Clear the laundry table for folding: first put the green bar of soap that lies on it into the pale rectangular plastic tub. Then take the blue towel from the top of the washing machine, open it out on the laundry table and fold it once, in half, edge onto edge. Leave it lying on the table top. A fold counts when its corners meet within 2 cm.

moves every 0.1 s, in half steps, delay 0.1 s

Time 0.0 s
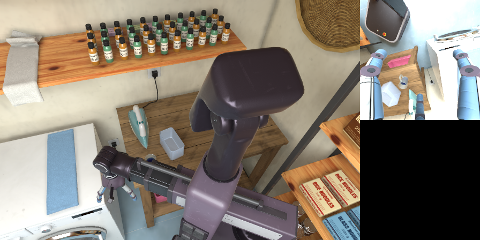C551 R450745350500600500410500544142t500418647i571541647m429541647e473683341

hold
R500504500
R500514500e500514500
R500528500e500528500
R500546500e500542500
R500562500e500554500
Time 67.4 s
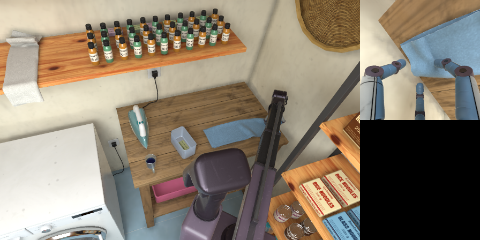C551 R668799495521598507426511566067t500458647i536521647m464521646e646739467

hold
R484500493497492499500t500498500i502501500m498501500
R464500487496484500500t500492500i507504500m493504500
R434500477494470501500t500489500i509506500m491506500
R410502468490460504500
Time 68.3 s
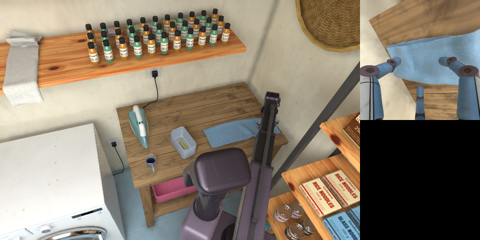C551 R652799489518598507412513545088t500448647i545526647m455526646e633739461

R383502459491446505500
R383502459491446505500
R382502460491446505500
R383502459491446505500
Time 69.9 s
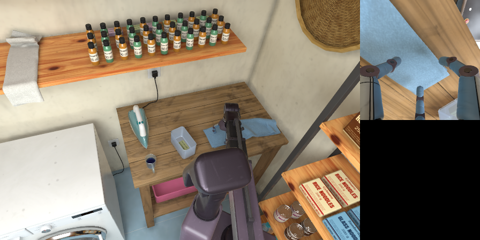C551 R582800464502600504422504438089t500448647i545526647m455526647e580739436

R449500482499476503500
hold
hold
hold
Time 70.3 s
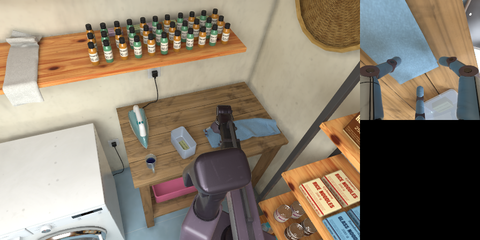C551 R571801461499600504433503426089t500448647i545526647m455526647e573739433

hold
hold
Rt500521500m516491500
Rt500518503m511494503
Rt500518502m511494503
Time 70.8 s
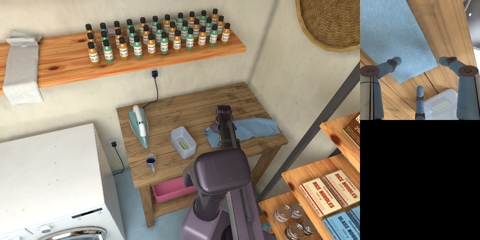C551 R571801460499600504434502425084t500452647i545526647m457525647e572739433

Rt500519500m511493502
Rt500521498m513492500
Rm515491499
Rm515491497
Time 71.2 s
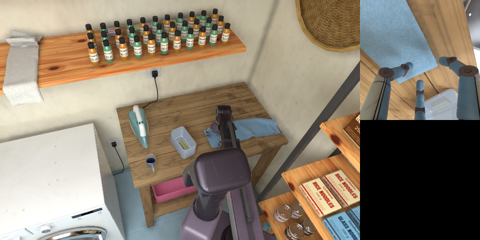C551 R571801460499600504434502425054t500479648i545526647m472516650e572739433

Rm512493497
Rm507496498
hold
hold
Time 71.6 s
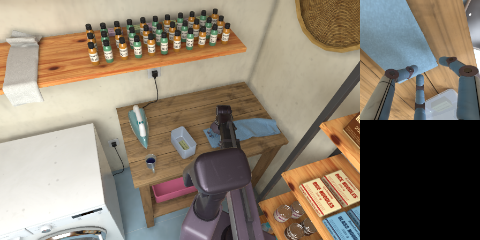C551 R571801460499600504434502425038t500487647i545526647m487507647e572739433

R500504500
R500518500e500518500
R500534500e500534500
R500548500e500548500
R500550500e500550500
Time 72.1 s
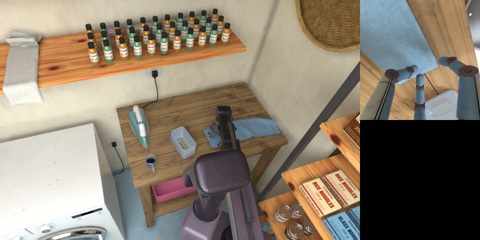C551 R571802460499600504434502425037t500487647i545526647m488507647e572741433

R500538500e500538500
hold
hold
hold
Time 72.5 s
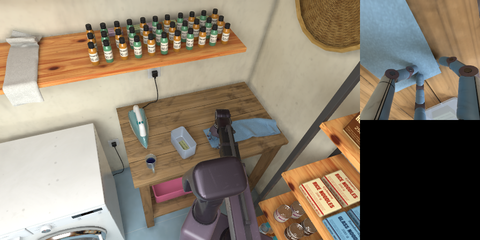C551 R571809460499600504434502425037t500487647i545526647m488507647e572748433

hold
Ri489494500
Ri487493502
Ri490494503
Ri490494503
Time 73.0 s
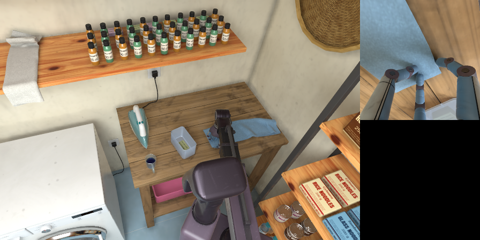C551 R571809460499600504434502425032t500487647i538522647m488507647e572748433

Ri488493501
Ri486492500
Ri485491498
Ri485491497
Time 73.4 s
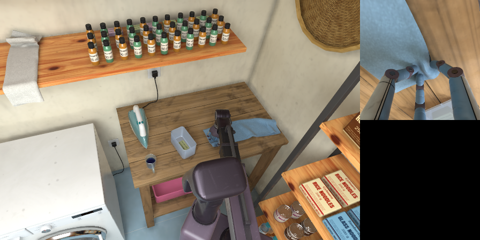C551 R571809460499600504434502425022t500487647i526515650m488507647e572748433

Ri485491496
Ri486492495
hold
hold
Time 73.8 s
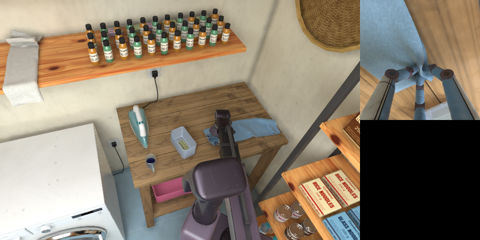C551 R571809460499600504434502425011t500487647i511506647m487506647e572748433

hold
Rt500506500i499500500m505499500
hold
Rt500506499m505498500
Rt500508498m506497499
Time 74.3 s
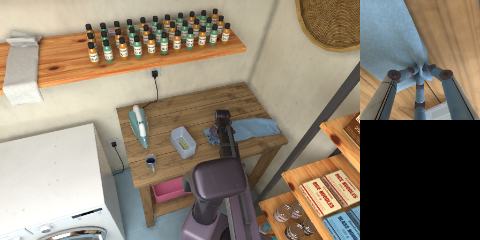C551 R571809460499600504434502425009t500489648i512508648m489506648e572748433

Rt500503499m507497499
Rm507496499
Rt500509496i488492494m511494494
Rt500523486i472484480m526485479
Rt500533476i461477464m537479463
Rt500535472i459476458m539477457
Rt500534473i460476459m539477458
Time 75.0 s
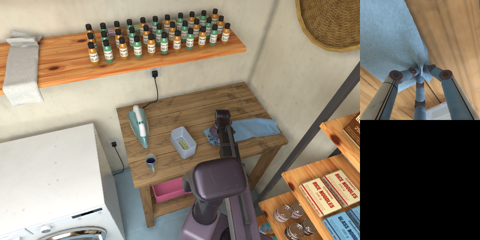C551 R571809460499600504434502425003t500492647i510506647m493505647e572748433

R500496500
R500486500m538477459e500486500
R500470500e500470500
R500460500e500460500
R500462500e500462500
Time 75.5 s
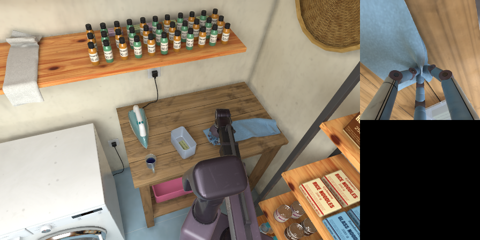C551 R571807460499600504434502425003t500492647i510506647m493505647e572746433

hold
hold
hold
hold
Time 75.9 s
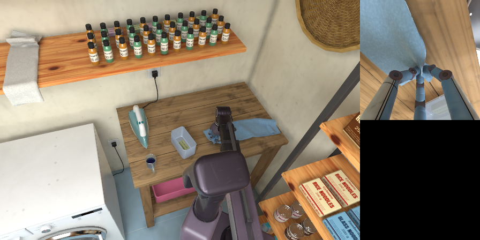C551 R571803460499600504434502425003t500492647i510506647m493505647e572741433

R493500493
R483500484
R471500471497500499500
R460500461
R454500455494500499500
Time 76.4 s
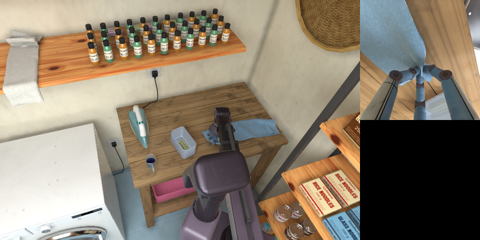C551 R568803457499600503434502425003t500492647i510506647m493505647e569741430

R453500454
R458500458496500500500
R465500465
hold
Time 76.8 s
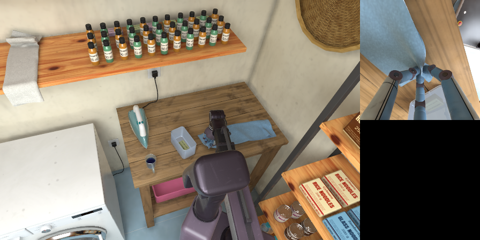C551 R562803451500600501434501425003t500492647i510506647m493505647e565741426

R488500488
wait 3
Rt500534474i461477461m538478460
Rt500526482i468481472m531482472
R500500500499500498500t500510493i484490490m513492490
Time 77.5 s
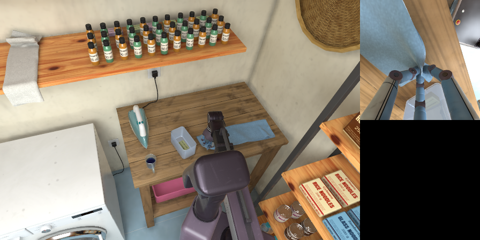C551 R560803449499600501434500425003t500492647i510507647m493505647e563741424

Rt500497499i498498498m499500498
Rt500496500i500499499m497501499
Rt500497500
Ri497499499m499502500
Ri497499498
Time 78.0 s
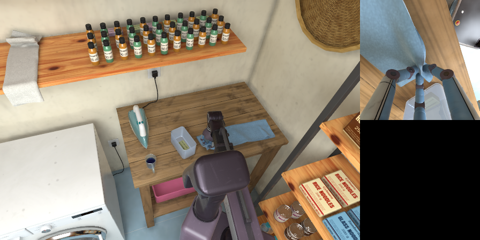C551 R560803449500600500434500425010t500488647i513507648m489505646e562741424

Ri496498498
hold
Ri496498498
hold
Ri495498498
Rt500498500i497499498m499503501
hold
hold
Rm499502500
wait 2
Rt500497500i501501499m498502500
Rm498502500
Rt500497499i502501499
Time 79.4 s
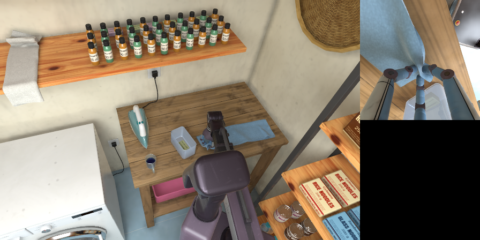C551 R560803449500600500434500425014t500484647i512507646m487509647e562741424

Rt500499500m499500500
Rt500501500i501501501m500499500
Rt500503499i497498499m505496498
Rt500509496i490494495m512493494
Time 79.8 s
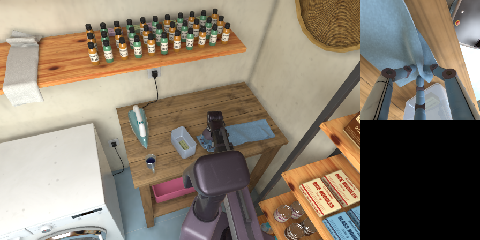C551 R560803449500600500434500425017t500483646i514508646m485509647e562741424

Rt500513494i485491491m517490490
Rt500508496i490494494m511493493
Rt500504498i493497497m507496496
Rt500502500i496498499m504498498
Rt500501500i498499500m502499499
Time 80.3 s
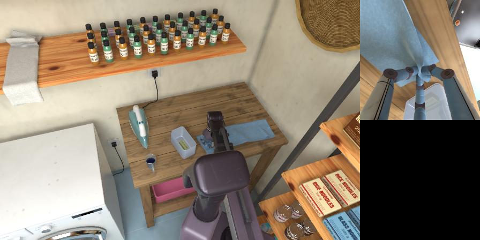C551 R560803449500600500434500425007t500488644i510505644m491505644e562741424

Rt500500501i499500500m501500500
hold
Rt500508496i489494494m511494494
Rt500520488i476487482m524486482
Rt500529479i465481468m534480467
Ri466481468m534481467
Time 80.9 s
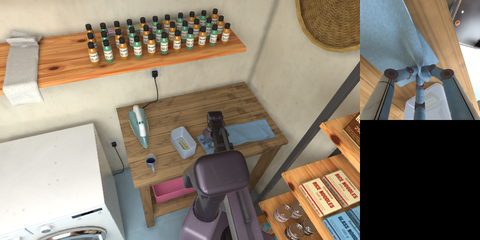C551 R560803449500600500434500425004t500489644i509504644m492504644e562741424

Rt500528480
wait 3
R500500500506500499500
R498498501515500498500
R498496501528500499500
R498492504538500505500
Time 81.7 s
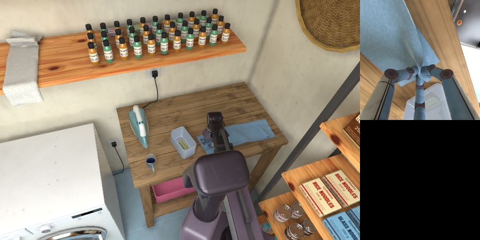C551 R560803449501600504434504425004t500489644i509504644m492504644e562741423

R497486507544500511500
R496478512546498518500
R494472520547498523500i467482469
R491466527546498526500
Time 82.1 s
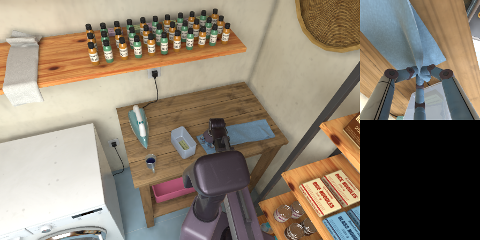C551 R559801451495597525434516427004t500489644i509504643m492504644e564741412

R485458537547498523500
R481452549548500520500
R475448567548500517500
R470444582545500517500
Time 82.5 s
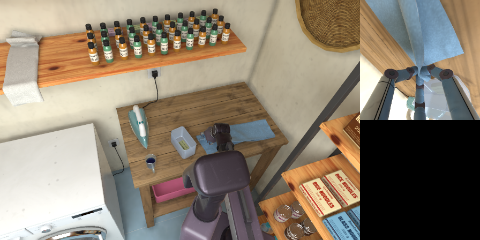C551 R556794459483585550431526432004t500489644i508503643m492504644e568741403

R465450596539500514500
R460460607530500510500
R457476613
R455490619507500503500
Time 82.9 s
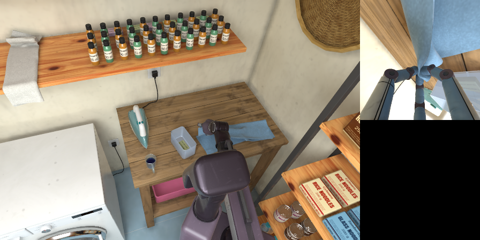C551 R551787472478575563430533437004t500489644i508503643m491504644e567741407

R455510619493500497500
R454526617482500494500
R457540610470500490500
R462548598462500488500
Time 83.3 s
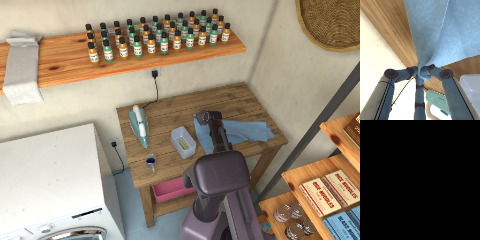C551 R544789490479577560430532436004t500489644i508503643m491504644e561741425

R467552584456500485500
R474550568453500484500
R480546555450500484500
R484538543450500484500
